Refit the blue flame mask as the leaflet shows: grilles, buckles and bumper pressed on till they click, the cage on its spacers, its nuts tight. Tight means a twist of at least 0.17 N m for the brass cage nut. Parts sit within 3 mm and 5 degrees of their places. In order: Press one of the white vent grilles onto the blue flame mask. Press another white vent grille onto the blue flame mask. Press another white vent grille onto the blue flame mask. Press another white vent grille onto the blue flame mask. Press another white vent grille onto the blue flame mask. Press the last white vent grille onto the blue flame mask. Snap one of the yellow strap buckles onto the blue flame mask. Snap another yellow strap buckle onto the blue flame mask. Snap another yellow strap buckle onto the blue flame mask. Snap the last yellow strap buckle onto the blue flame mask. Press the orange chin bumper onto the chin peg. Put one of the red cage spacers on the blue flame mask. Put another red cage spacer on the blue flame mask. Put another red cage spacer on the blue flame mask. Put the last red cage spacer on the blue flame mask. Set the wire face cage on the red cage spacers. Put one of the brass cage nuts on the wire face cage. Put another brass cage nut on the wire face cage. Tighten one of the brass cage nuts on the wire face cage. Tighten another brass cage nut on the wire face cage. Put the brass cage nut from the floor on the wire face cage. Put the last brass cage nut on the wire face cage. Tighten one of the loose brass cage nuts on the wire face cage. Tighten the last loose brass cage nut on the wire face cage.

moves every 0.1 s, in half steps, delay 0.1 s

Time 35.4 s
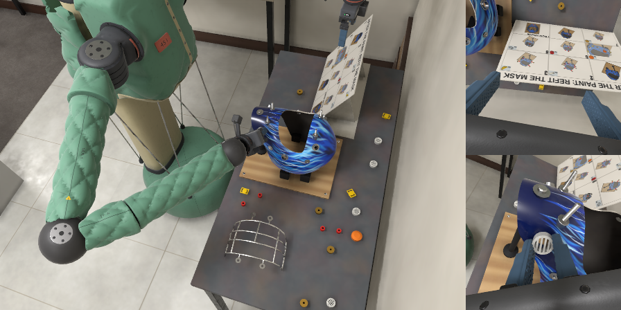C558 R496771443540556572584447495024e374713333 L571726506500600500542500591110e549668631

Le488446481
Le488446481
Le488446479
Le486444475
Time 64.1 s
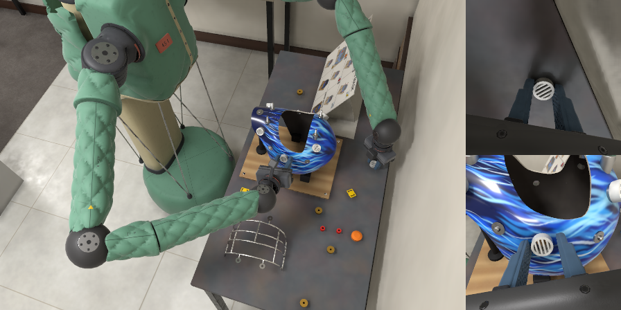C558 R516786425538535586592478469035e382730335 L600827438500600500549500413026e559707540

R483484472497498499511e489490498 L497440503498498501500
R470482456492496495500e477478496 L496408506492498501500
R461484446482494492500 L490390508486498503500
R456498457470490488500 L487382511479494506500
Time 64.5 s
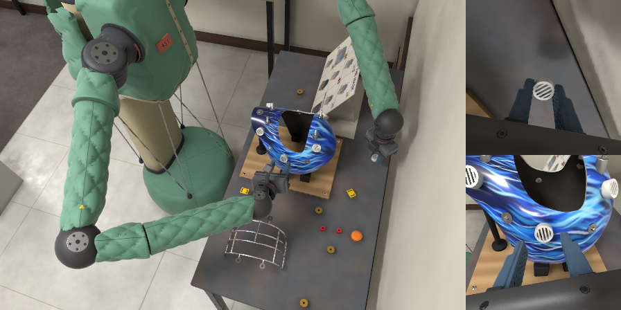C558 R511784417537538585592474471046e376726334 L599813438500600496550497414026e560699545

R459512475458484484500 L483384513473492508500
R460526491456480485500 L478386515468490512500
R463530499454476485500 L470384518466488517500
R463532505454474485500 L459388522465488522500e504492597
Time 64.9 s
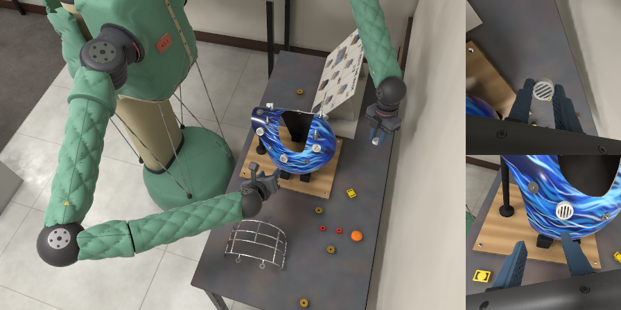C558 R502788412533558575590458493046e369720334 L595788441494597476557483419026e563687564

R465532505455474487500 L449392528466486523500
R463534505457472488500 L439398531470482528500
R462536508458470490500 L431406537471478532500
R464534507457468493500 L423422544475474535500
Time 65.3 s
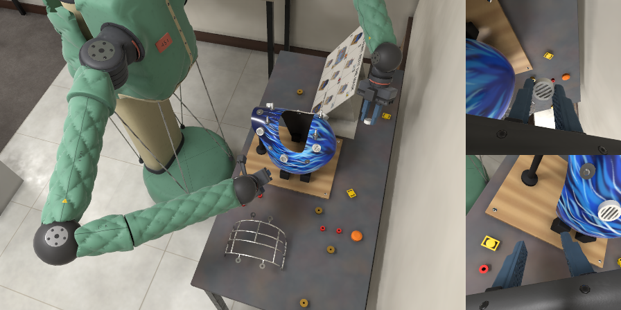C558 R495794412527575561585452522046e368717333 L585768445484588455568477430026e563683588

R466532506457466495500 L416440555478470538500
R464534507460464496500 L412464567481466541500
R465532505461466500500e540500498 L414490573484462542500e476526601
R466534506462464501500e551500498 L419518575487460544500e473532600
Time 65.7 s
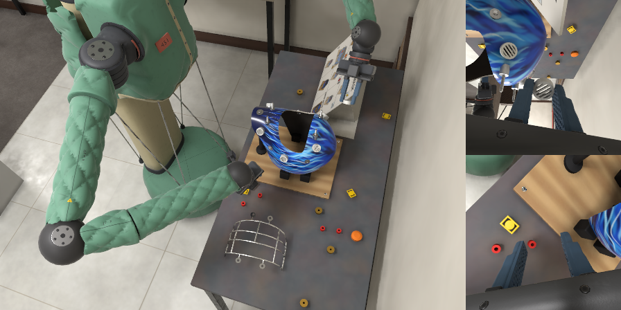C558 R487803414517591538571462560046e372717333 L566755458474572435588490454026e559685613

R468538506461462504500 L422536576485458546500
R474540504462460506500 L429552574483460547500
R478540504467462508500 L434560570483462547500
R482540504471468509500 L437562564483466547500e465590577
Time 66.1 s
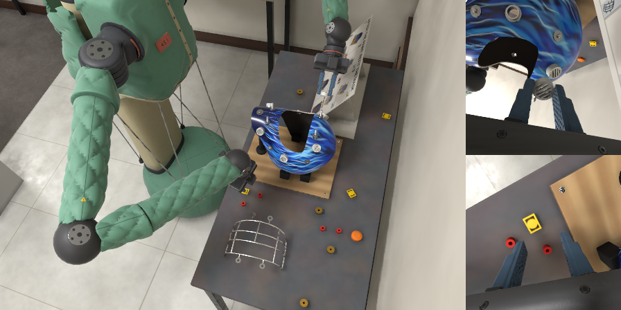C558 R481812414507599515550484585046e381717333 L550764474475555420597518482026e551692635

R486538503477474507500 L438560556481472546500e463596565
R493532503485482506500 L442558539483480534500
R494530500493492503500 L448554522488488524500
R496518501496496501500 L461540504494494513500
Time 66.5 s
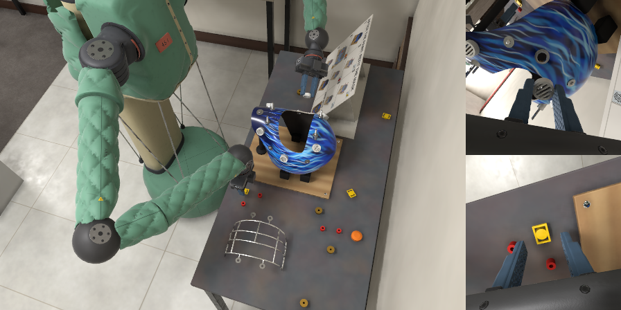C558 R478820415500600501535499594046e391721334 L538777484478538410589545496026e543710650

L476526488498498505500
L489510487
hold
L497498499
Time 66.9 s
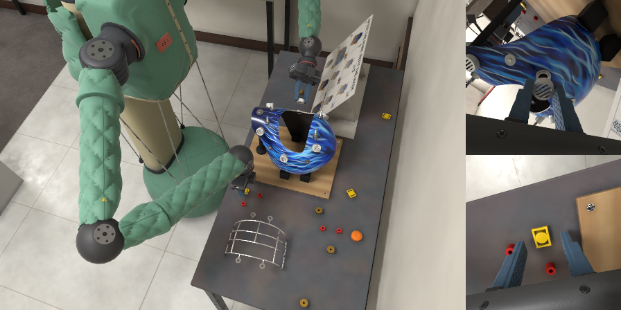C558 R478822415500600500534500594046e393722334 L534782483478535409587548497026e542719651

hold
hold
hold
R497498499
hold
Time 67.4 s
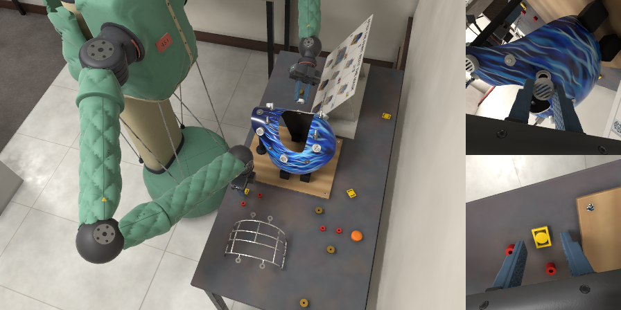C558 R478822415500600500534500594046e392722334 L534783483478535409588548497026e542719651

R497498499
hold
hold
L494504483
L490510463
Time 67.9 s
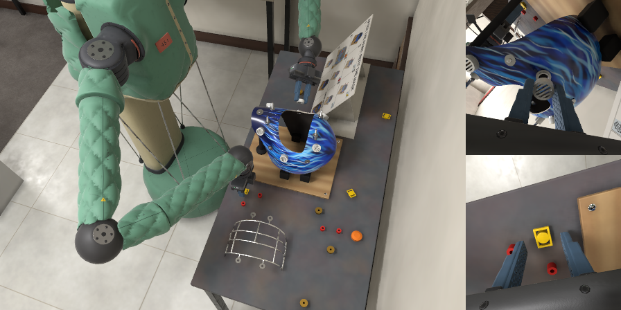C558 R478822415500600500534500594046e392722334 L534783482477535409588548497026e542719651

L490510463
L492508473
L495504481
L494502483
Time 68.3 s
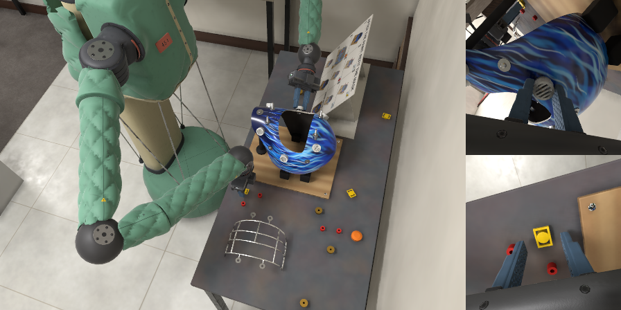C558 R478822414500600500534500594046e392722334 L532785476477535409587548497026e546720643

L495502491
hold
hold
L496502495500500500500
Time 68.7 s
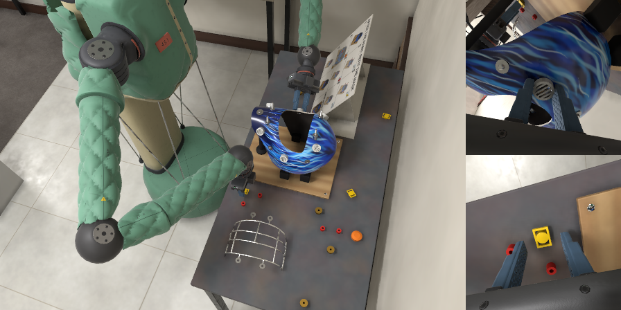C558 R478822415500600500534500594046e392722334 L532785474478535409588548497026e547721641

hold
hold
R500514500e516502503 L497500497
R499528498 L496498500
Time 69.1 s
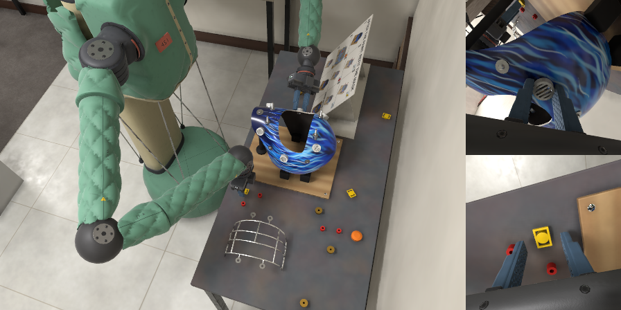C558 R478822415500600500534500594046e392722334 L532785474478535409588548497026e547721642

R499524498
R498514501500500500460 L496498500500500500514
R499504503500500500460 L496498500500500500509
R496500501500500500460
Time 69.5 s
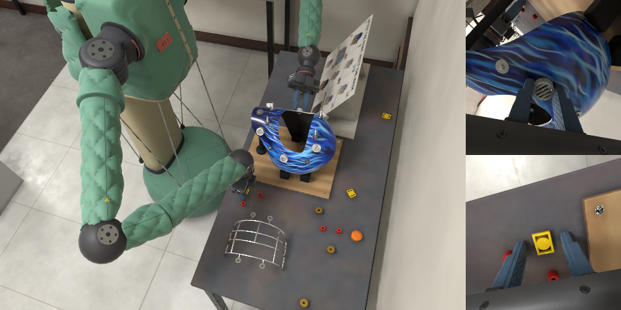C558 R478827414500600500534500594046e394723335 L532785474478535409588548497026e547721642

R498498501499500498460
hold
R499498503500500500500
R499492503 L500496504
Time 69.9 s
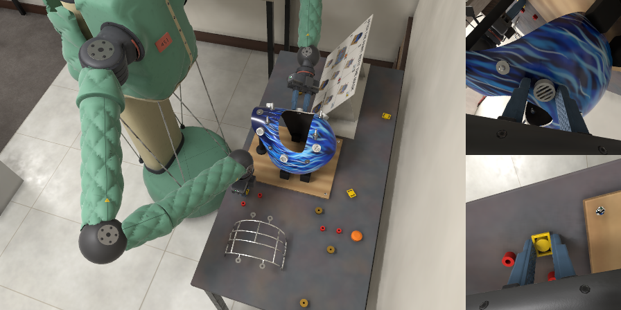C558 R478828414500600500535500594021e393724335 L531786474478535409587548497035e547721641

R498470501502502499500 L504492518
R498446501505506496500 L510482533499500498511
R499434503515516490500 L527462543500504489500
R499430503527526486500 L544444543500508478500
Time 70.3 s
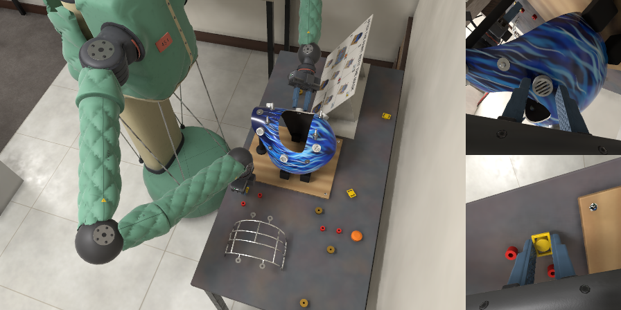C558 R478822415501600502536498593021e391721334 L533784477478535409588548497035e545720645

R499434503534532483500e417476495 L554438529502516454500e495448515
R501440502536532482500e418478499 L554446512504526432500e511436494
R503442501537530484500 L549454501508530424500e517426477
R504442499537530486500 L545460496508532424500e518426470
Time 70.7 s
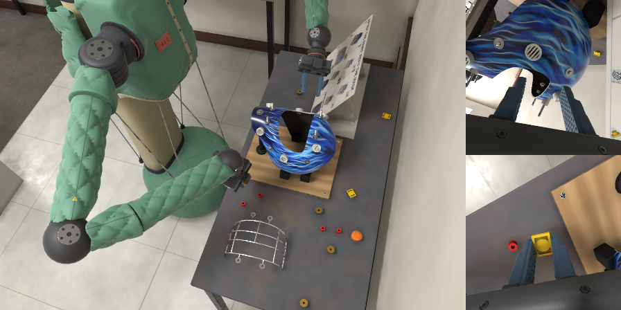C558 R478810415513597519552477582021e372716333 L542774484479541411596525489046e543707650

R504442500541530489500 L542462497509534426500
R505442502541528491500 L540462498511536427500
R507438502541526491500 L539460496512538429500
R508444503540524493500 L538462494513538433500
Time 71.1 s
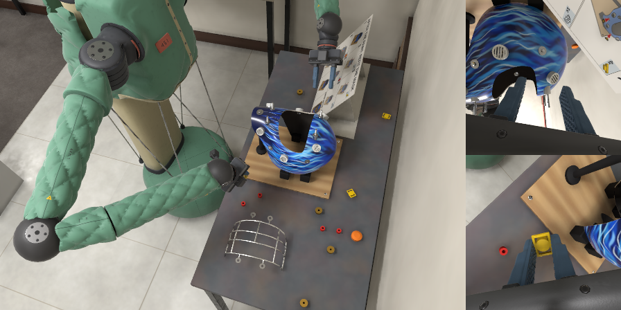C558 R480796415530585544566448555021e356713334 L553765483486558420586466461046e546691645

R519446506543524495500 L542460493516542434500
R530452506544522496500 L542462493519542437500
R534454506544520498500 L540464493520542439500
R538458509547520499500 L541462491520544439500e514454452
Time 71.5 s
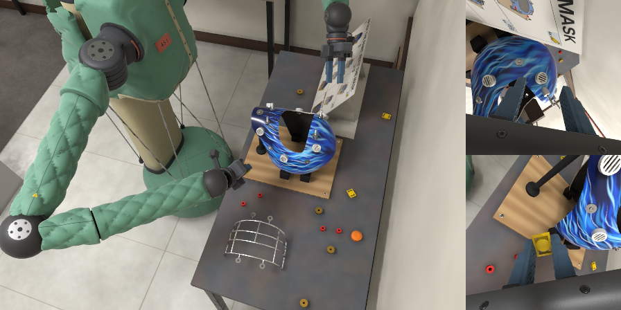C558 R484784415543567561571433524021e348712336 L562757481495571430545439435046e547681639

R539466519547518499500 L541462491523548442500e514452448
R541480529545516500500 L542462493526550445500e513456450
R538492537540512500500 L545464494527552447500e513462448
R532502539532510501500 L551466494528554449500e512464446
